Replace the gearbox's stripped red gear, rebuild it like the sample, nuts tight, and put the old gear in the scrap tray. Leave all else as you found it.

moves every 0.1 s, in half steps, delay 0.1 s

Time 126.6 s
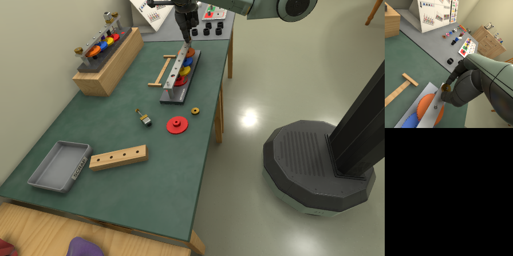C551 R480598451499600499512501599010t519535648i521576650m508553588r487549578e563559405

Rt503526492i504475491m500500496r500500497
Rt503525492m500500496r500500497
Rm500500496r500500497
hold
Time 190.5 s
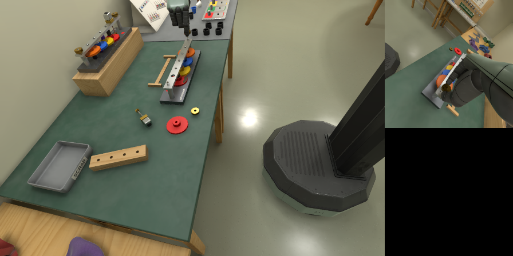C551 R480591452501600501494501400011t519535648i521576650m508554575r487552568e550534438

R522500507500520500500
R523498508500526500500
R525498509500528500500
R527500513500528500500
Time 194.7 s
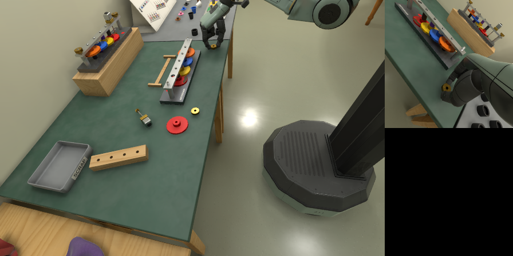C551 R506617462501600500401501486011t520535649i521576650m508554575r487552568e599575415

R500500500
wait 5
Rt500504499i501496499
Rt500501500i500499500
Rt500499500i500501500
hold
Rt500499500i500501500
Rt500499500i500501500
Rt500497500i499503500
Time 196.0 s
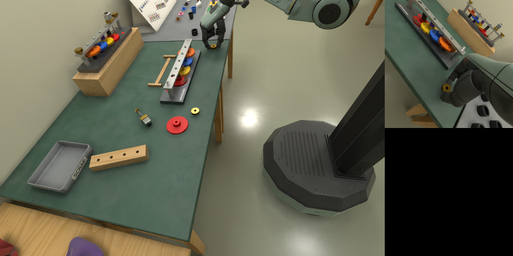C551 R506617462501600500401501486014t520533649i521578650m508554575r487552568e599575415

Rt500498500i499502500
Rt500499500i499502500m500500502r500499503
Rt500501500i500501500m500496505r500498507
Rm500499507r500497508
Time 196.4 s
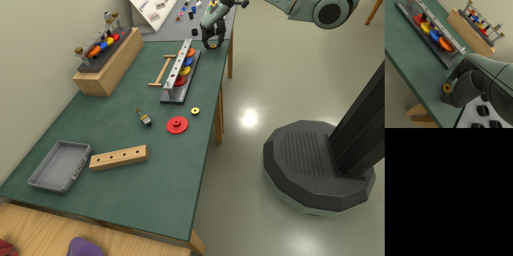C551 R506617462501600500401501486017t520531649i520580650m508554576r487551569e599575415

Rm500498506r500498507
Rm500501508r500499505
hold
Rm500501505r500500502
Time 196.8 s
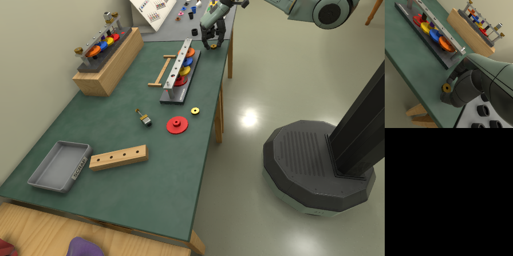C551 R506617462501600500401501486016t520532649i520581650m508552585r487548578e599575415

R501494498
R501486498m500500502
R501474498
R502460501
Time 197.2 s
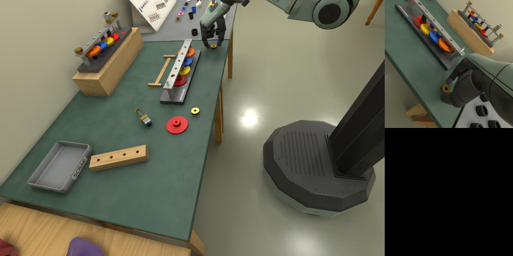C551 R506615461501600500401501486016t520532649i520581650m508552589r487548579e599575415

R498448499
R494442491498504499500
R488440482498508499500
R482442472500510500500
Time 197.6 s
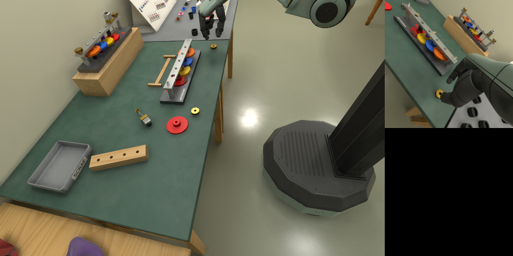C551 R506603460501600499401501488016t520532649i520581650m508552589r487548579e597574416

R479446467501512498500
R475450465501514498500
R471460460500514500500
R468474453499512502500
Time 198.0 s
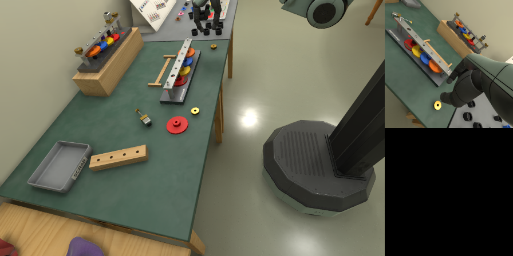C551 R501591453501600500400501498016t520532649i520581650m508552589r487548579e594573415

R464484448498510499500
R463492447500510500500
R460496448500510500500
R460500448500508500500
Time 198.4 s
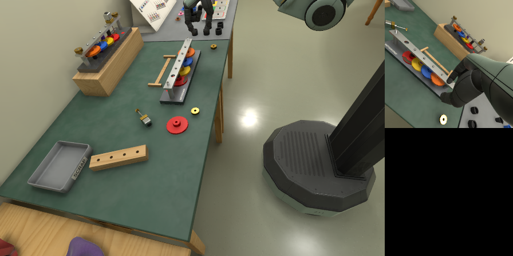C551 R493588441501600500400501507016t520532649i520581650m508552589r487548579e590573411

R457500448499508502500
R458498447499510502500
R457498446500510500500
R457498446500510500500
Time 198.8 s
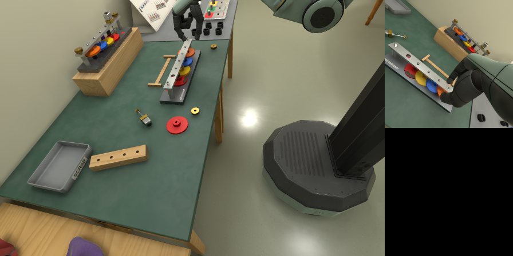C551 R483588430501600499401501514016t520532649i520581650m508552589r487548579e585572407

R460500448501510503500
R464498453501508503500
R472498463500506500500
R479498474500504500500
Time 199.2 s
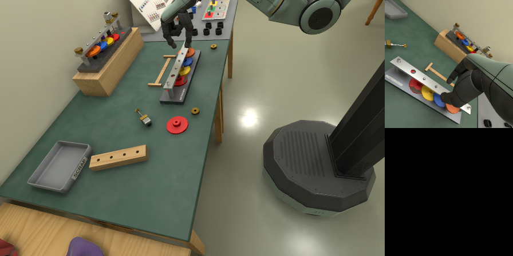C551 R474588418501600499402501521016t520532649i520581650m508552589r487548579e580570403

R485500486
R493500496499502502500
hold
hold
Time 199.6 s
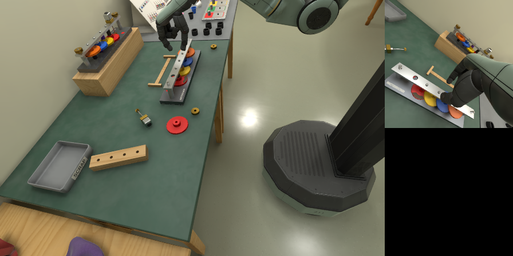C551 R472588416501600499403501523016t520532649i520581650m508552589r487548579e577569402

hold
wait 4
Rt499499500i500501500
R500502500t499491502i501511502m499501512
Rt499475502i501526502m498512535
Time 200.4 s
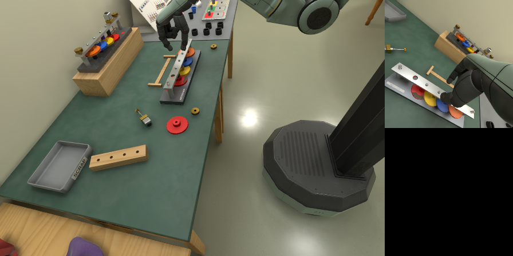C551 R472588416501600499403501523017t520531649i520582651m508552590r487548579e578569402

Rt500463500i505535500m497544554
Rt501465497i508531497m499567545
Ri508519496m502551524
Ri506508498m503530504
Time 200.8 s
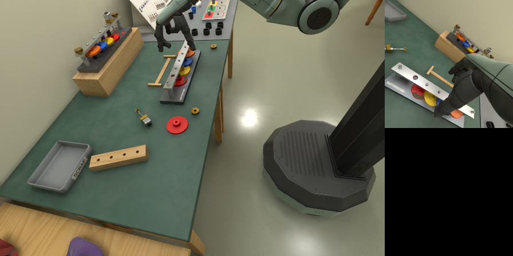C551 R472588416501600499403501523101t520492649i527621650m506604649r487548579e578569402

Rt500497499m502514500
hold
Rt500502501i500497501m500501500
R501504503t500506502i500499501
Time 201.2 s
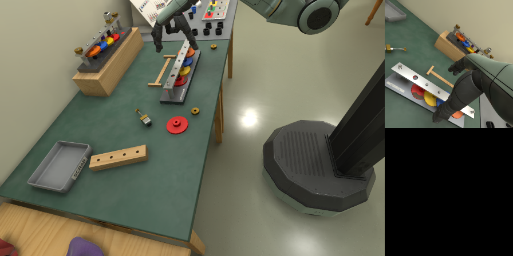C551 R472588416501600499403501523115t520487647i531625649m508625650r487548579e578569402

R501510503t500511503i500497501m500495500r500500498
R501516503t500501500m500499500r500500501
R499518502t499500500i500495500m500497500r500500501
R499522502t500502499i500492500m500494500
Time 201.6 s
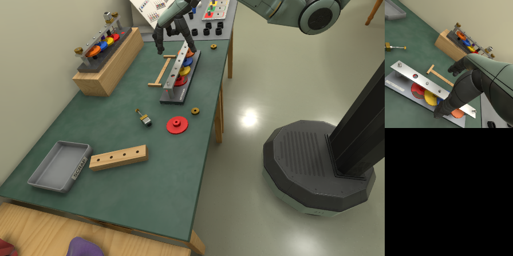C551 R472591417501600499403501523109t520494649i531622650m508621650r487548579e578569402

R500522500t500507500i500491499m500490500
R500522500t500510499i500491499m500489500
R500522500t500509500i500491500m500489500
R502524501t500510500i500490500m500489500
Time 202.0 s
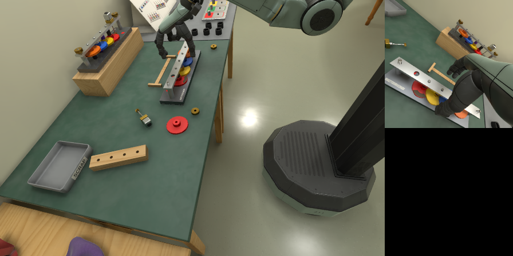C551 R471596417501600499403501523089t520502649i531609650m508610650r487548580e580570401

R502524501t500510500i500490500m500489500
R502520501t500510500i500489500m500489500
R500514500t500509500i500489500m500489500
R497510501t500510500i500489500m500489500
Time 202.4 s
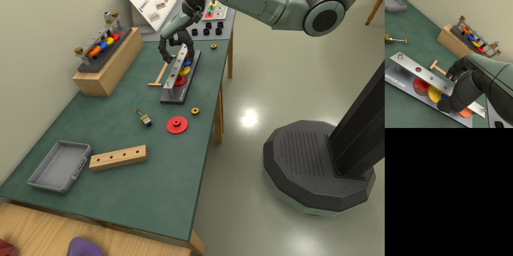C551 R472600417501600499403501523063t520513649i531596650m508596650r487548580e582571401

R498508499t500509500i500495500m500495500
R500504500t500509500i500495500m500495500
Rt500501499m500497499r500500499
Rt500507498i500493499m500493498r500500497
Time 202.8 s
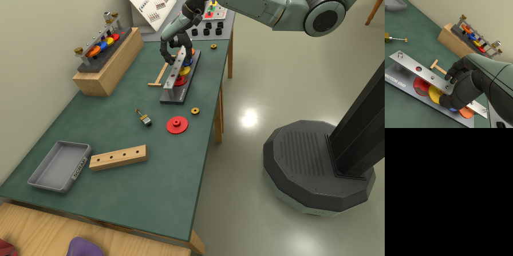C551 R471602417501600499403501523044t520524649i531587650m508587650r487548580e582571401

Rt500501500i500498500m500499500r499500500
Rt500502500i500499500r500500501
R498502499t501511498i499495499m500496499r500500499
Rt500501500i500498500m500498500r500500501
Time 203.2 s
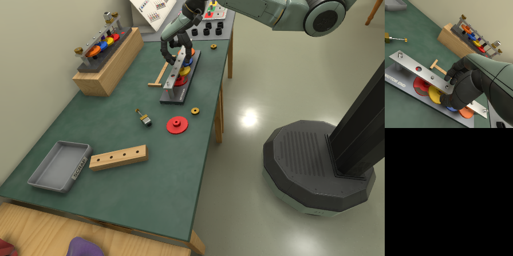C551 R471602417501600499403501523039t520527648i531584650m508585650r486548579e582571401

Rt499502501i500496501m500496501r500500501
Rt499495501m500497501
Ri500495500m500496500
Ri500493499m500495500
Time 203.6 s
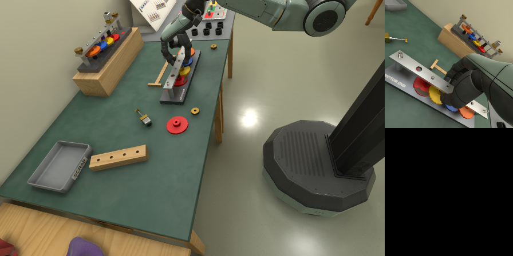C551 R471602417501600499403501523032t519529648i530579651m508580650r486548580e582571401

Ri500493499m500495500
Rt500504500i500497499m500498499
Rt501517497i499492497m500494497r500500497
Rt503527493i498487496m499489495r500500496
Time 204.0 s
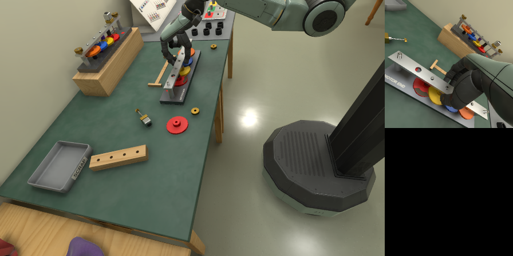C551 R471602417501600499403501523028t519529648i531576650m508577650r486548580e582571401

Rt503529491i498484495m499487494
Rt503529491i497482495m499485494r500500496
Ri497482494
Rr500500497
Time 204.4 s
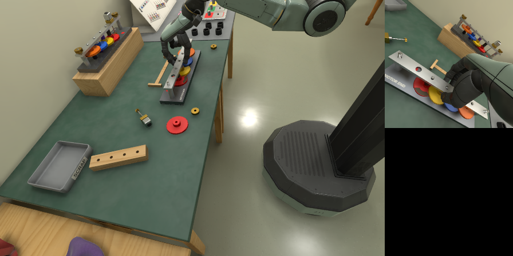C551 R471602417501600499403501523024t519533648i531575650m508576649r486549575e582571401

Rt503529490r500501497
hold
Rr500501497
hold
Rr500501497
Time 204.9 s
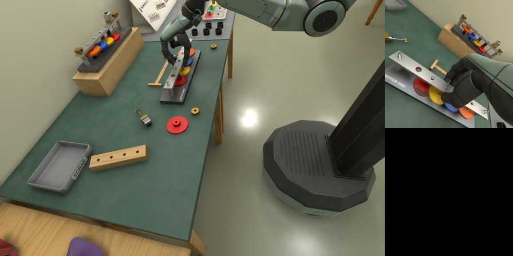C551 R471602417501600499403501523024t519533648i530575650m508576649r486550571e582571401

R503496499
R503494499
R502492501r500501499
R500490500
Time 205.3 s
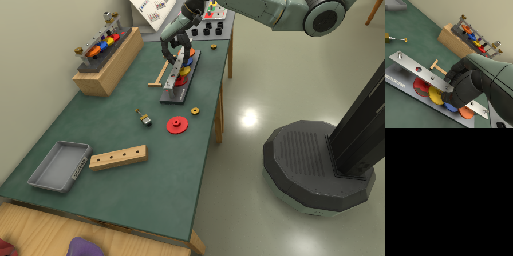C551 R471602417501600499403501523024t519533648i530576650m508576650r486551568e582571401

R500488500
R499488502
R501490503
R501488503
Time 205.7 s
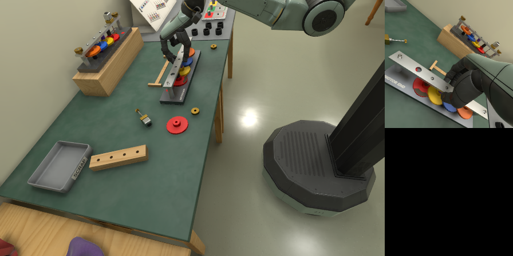C551 R471600417501600499403501523024t519533648i530575650m508576650r486551567e581571401

R501488503
R501486503
R502488504
R502490504
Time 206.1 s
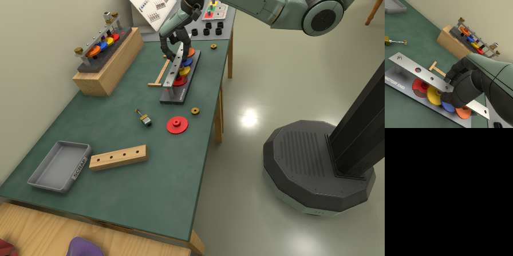C551 R471598417501600499403501523024t520533648i530575650m508576650r486551567e581570401

R501488503
R499486504
R499486504
R501488506
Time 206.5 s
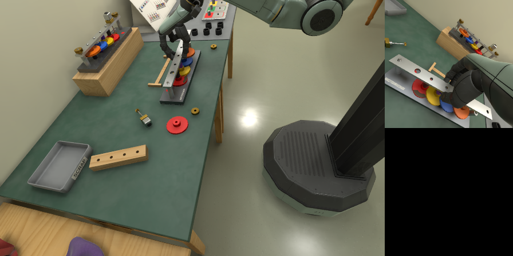C551 R471596417501600499403501523024t520532648i530575650m508575649r486551567e580570401

hold
R501496506
Rt501529490
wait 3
R501498503
hold
R502498501500500500500
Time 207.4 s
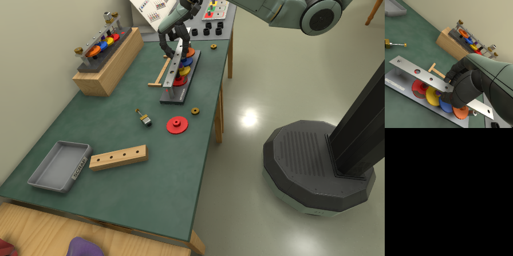C551 R471595416501600499403501523024t520532648i530575650m508575649r486551567e580570401

hold
R501498503
hold
hold
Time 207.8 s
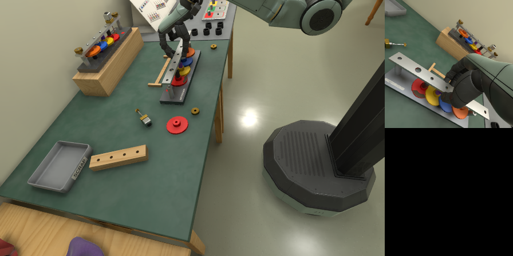C551 R471595417501600499403501523024t519532648i530575650m508576649r486551567e580570401

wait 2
R502500501497500501500
R501500503494500501500
hold
R500498500497500501500t501529491
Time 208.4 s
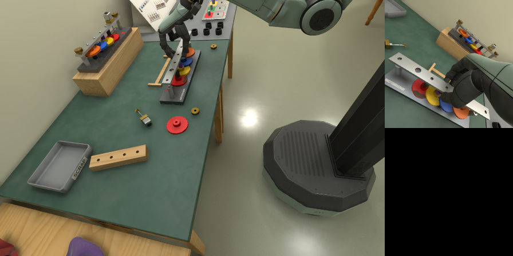C551 R471595417500600497403501523024t519532648i530575650m508576649r486551567e580570402

R501498503494500501500
R501498503494500501500
R502498501496500502500
R502498501494500501500
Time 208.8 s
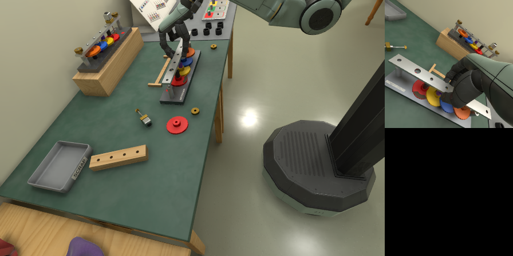C551 R471595417500600494403501523024t519532648i530575650m508575649r486551567e580570403

hold
R501498503494500501500
hold
R502498501496500502500
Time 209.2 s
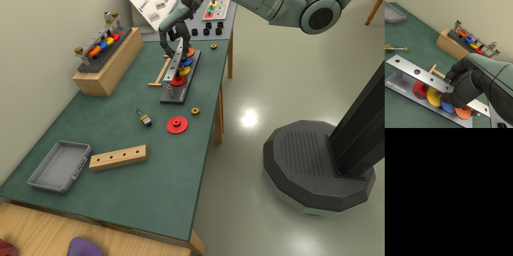C551 R471595417499600490403501523024t518532648i530574650m508575649r486551567e580570403

R501498498494500501500
R500498500
R499498502494500501500
hold
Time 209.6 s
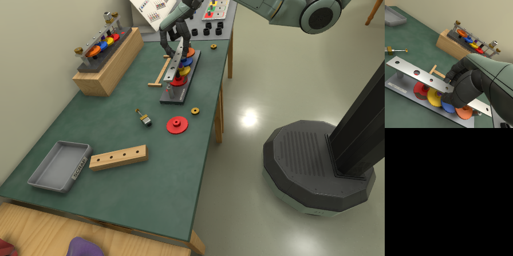C551 R471595417498599487403501523024t518532648i530574650m508575649r486551567e581570404

hold
Rt504530490m500487495
hold
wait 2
R496498502
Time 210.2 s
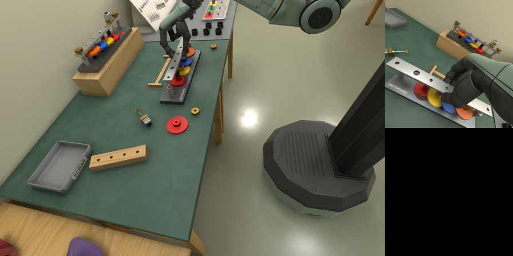C551 R471595417498599485403501523024t518532648i530574650m509575649r486551567e581570404

R490496505500502500500
R481494507503504499500
R475494510503504499500
R470492514503504499500
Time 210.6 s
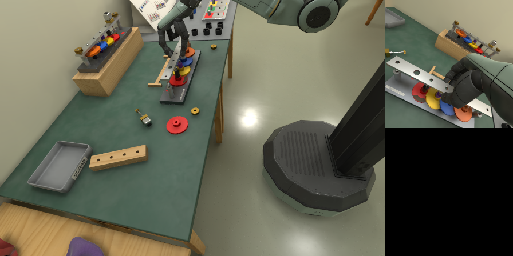C551 R469595418498599487403501525024t518532648i530574650m509575649r486551567e579569405

R466496519503506499500
R465498518
R466502519
R467506521502500501500
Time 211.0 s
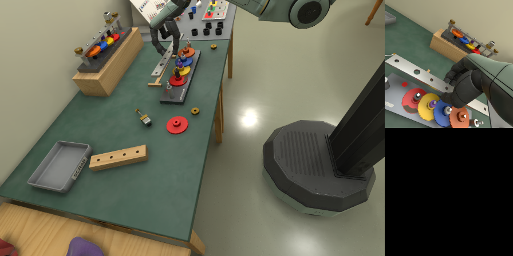C551 R461594422498599488404502528024t518532648i530574650m509576650r486551567e572565406

R468508520
R469512518
R472514518t505530490m498486494
R476518515
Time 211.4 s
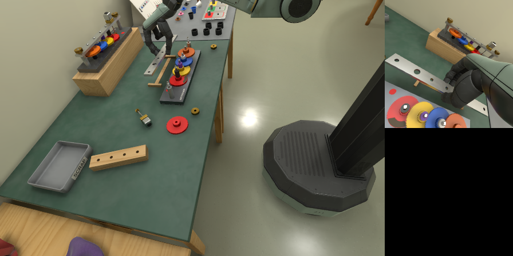C551 R454596426498599488404501528024t518532648i530574650m509576650r486551567e566561408

R480522513
R486530510
R490534508
R492538505
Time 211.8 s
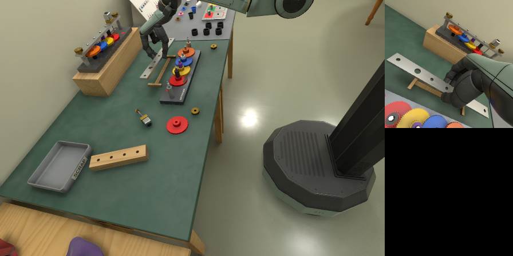C551 R449602429498599488404501528024t518532648i530574650m507575650r486551567e563559410

R496538502
R500536500
R500532500
R500522500
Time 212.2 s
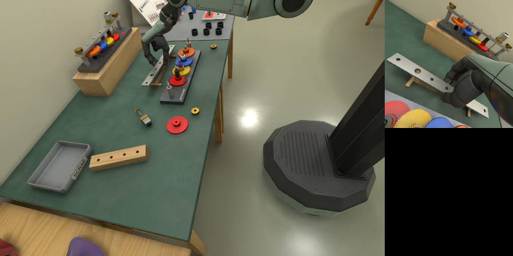C551 R448611430498599489404501528024t518532648i530574650m507575650r486551567e563558410

R500514500
hold
hold
hold
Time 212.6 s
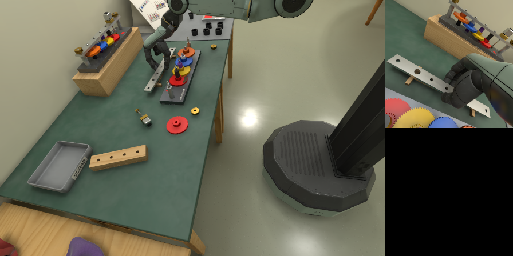C551 R448615430498599489404501528024t518532648i530574650m507575650r486551567e563559410

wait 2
R500500500
R502502501
R502502501
R500502500
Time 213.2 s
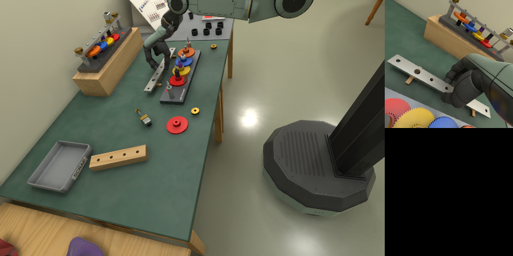C551 R448615430498599489404501528024t519532648i530574650m507575650r486551567e563559410

R500502500
R500502500
R500504500
hold
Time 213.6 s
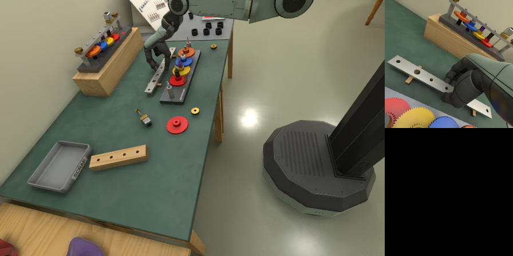C551 R448616430498599489404501528024t519532648i530574650m507575649r486551567e563559410

R500502500
R502504501
R500498500
hold
hold
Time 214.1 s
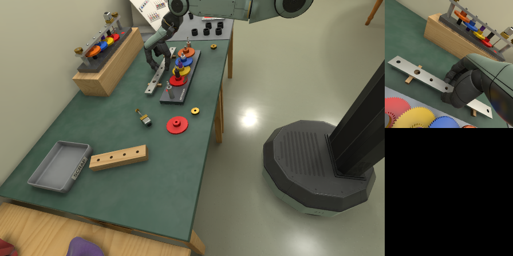C551 R448616430498599489404501528024t519532648i530574650m507575649r486551567e563559410

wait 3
R502500501
R502504501t503522494i499489497m500492497
Rt501507498i500496499m500497499
Rt500499500i500501500m500501500
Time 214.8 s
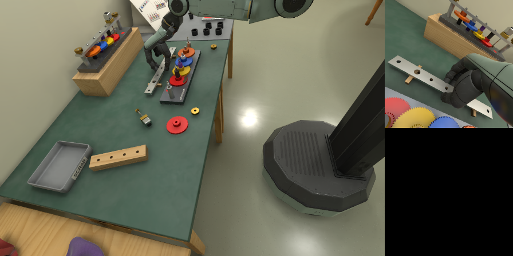C551 R448616430497599489404501528024t519532649i530575650m508575649r486551567e563559410

hold
Ri499501500
Rt500499500m500501500
R501500498t500498500i500503500m500503500
Rt500496500i500507500m500506500r500499503
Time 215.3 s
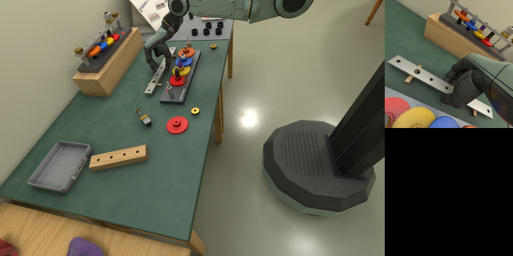C551 R448616430498599489404501528029t519529649i530577650m508577650r486551567e563559410

Rt500498500i501507499r500497507
Rt501501500i501504499r500497508
Rt501503500i501500500r500498507
Rr500500505
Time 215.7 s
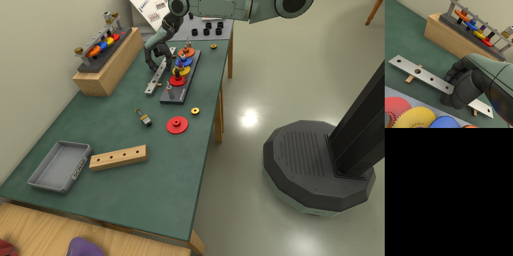C551 R448617430498599489404501528037t519527649i530583650m508583650r486549574e563559410

Rm501500500r500500504
hold
hold
R499492502
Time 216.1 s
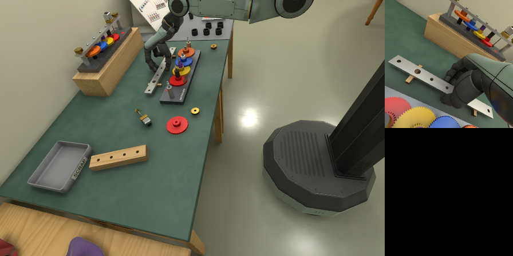C551 R448617430498599489404501528034t520529649i531582650m508583650r486548579e563559410

R499482502
R498470499
R498460499
R499454502
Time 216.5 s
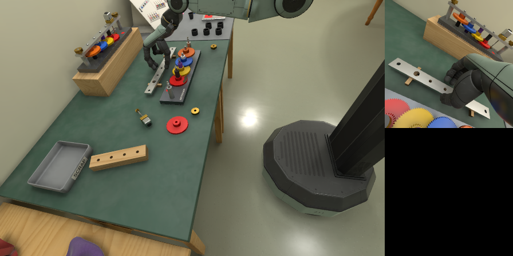C551 R448613430497599489404501528034t520529649i531582650m509583650r486548580e563559410

R502448504
R511448505504498501500
R520450506511496502500
R526452505512494500500
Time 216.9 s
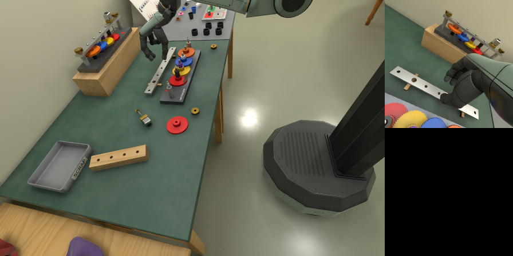C551 R449601431497599490404500528034t520529649i531582650m509583650r486548580e563559410

R528454504511494502500
R532464509509496501500
R537474512507498500500
R542486516
